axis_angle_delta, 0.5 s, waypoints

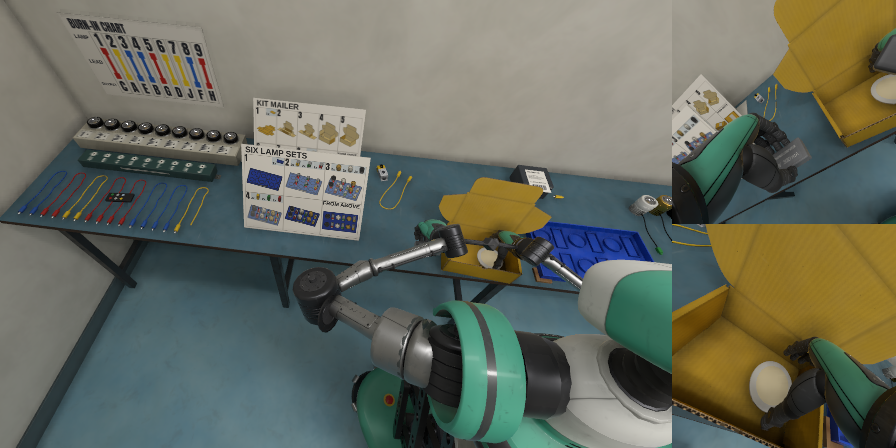R 489 -104 857, 0 0 -100, 99 -10 0, 96, tips 15 -10 124, 21 103 125, 4 103 125, -13 104 121, -28 102 103. L 417 148 963, 0 0 -100, -100 -1 0, 31, tips 15 -24 124, 21 -69 126, 4 -69 125, -12 -69 121, -28 -65 109. Base. Camera -93 416 1746, 58 2 -82, 11 -99 5

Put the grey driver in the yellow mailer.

right position: 0.0 -0.2 6.5; rotation: -0.01 0.99 -0.16 0.4; thumb: 0.0 0.1 0.0; index: 0.0 0.0 0.0; middle: 0.0 0.0 0.0; ring: 0.0 0.0 0.0; little: 0.0 0.0 0.0
left position: 0.0 0.0 0.0; gripper: 1.6; thumb: 0.1 -2.0 -0.5; index: -0.1 1.0 -0.3; middle: 0.0 0.5 -0.2; ring: 0.0 0.2 -0.1; little: 0.0 0.0 0.0
